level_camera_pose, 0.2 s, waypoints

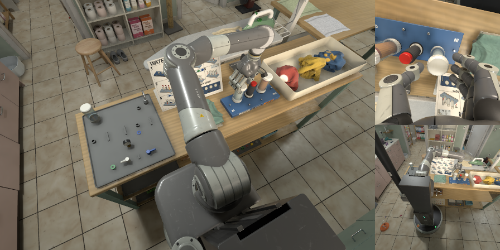R 304 727 682, 0 100 0, -85 0 -52, 65, tips 0 -45 176, 30 43 178, 0 43 178, -30 43 178. Base. Head -26 60. Camera 895, 0 87 50, 100 0 0
R576682421500600500415500448065t500500500i500500500m500500500r500500500 B500500500 E500500

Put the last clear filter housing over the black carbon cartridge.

R543670416500600499452499412070t500497500i500503500m500502500r500502500 E501500
